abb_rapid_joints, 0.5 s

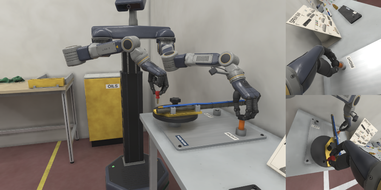R joints 24 85 -80 80 88 -62 -8, 546 7 154, 0 0 -100, 48 88 0, 13, tips 15 33 124, 23 59 126, 7 62 125, -10 43 56, -22 42 51. L joints -11 78 73 41 -53 -57 -27, 737 294 82, 1 0 -100, -99 -10 -1, 24, tips 15 -27 124, 23 -66 125, 6 -66 125, -10 -43 56, -22 -42 51. Torso joints 594. Base. Camera 1326 -241 345, -94 22 -24, 23 97 -1
T_ROB_R: MoveAbsJ [24.5,84.8,-79.7,79.8,87.7,-62.3,-7.8], vmax, fine, tool0;
T_ROB_R: g_MoveTo 13.0;
T_ROB_R: Set_thumb [15.5,32.5,124.4];
T_ROB_R: Set_index [23.4,59.3,125.9];
T_ROB_R: Set_middle [6.9,61.7,125.3];
T_ROB_R: Set_ring [-10.0,43.0,55.8];
T_ROB_R: Set_little [-21.7,41.5,51.2];
T_ROB_L: MoveAbsJ [-10.5,77.7,73.0,41.3,-52.9,-57.5,-27.4], vmax, fine, tool0;
T_ROB_L: g_MoveTo 23.7;
T_ROB_L: Set_thumb [14.9,-27.2,124.1];
T_ROB_L: Set_index [23.1,-65.7,125.2];
T_ROB_L: Set_middle [6.0,-66.1,124.9];
T_ROB_L: Set_ring [-10.0,-43.0,55.8];
T_ROB_L: Set_little [-21.9,-41.9,50.6];
Set_torso [593.7];
Set_base [0.0,0.0,0.0];

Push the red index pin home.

T_ROB_R: g_MoveTo 0.5;
T_ROB_R: Set_thumb [16.9,52.4,117.5];
T_ROB_R: Set_index [21.4,49.1,122.5];
T_ROB_R: Set_middle [6.3,51.8,120.8];
T_ROB_R: Set_ring [-10.1,43.2,55.4];
T_ROB_R: Set_little [-21.1,40.6,52.0];
T_ROB_L: MoveAbsJ [-10.6,77.8,73.0,41.3,-53.0,-57.5,-27.4], vmax, fine, tool0;
T_ROB_L: g_MoveTo 30.5;
T_ROB_L: Set_thumb [15.4,-23.4,123.5];
T_ROB_L: Set_index [22.7,-70.2,125.1];
T_ROB_L: Set_middle [6.0,-69.8,125.1];
T_ROB_L: Set_ring [-10.2,-43.3,55.7];
T_ROB_L: Set_little [-21.5,-41.9,50.6];
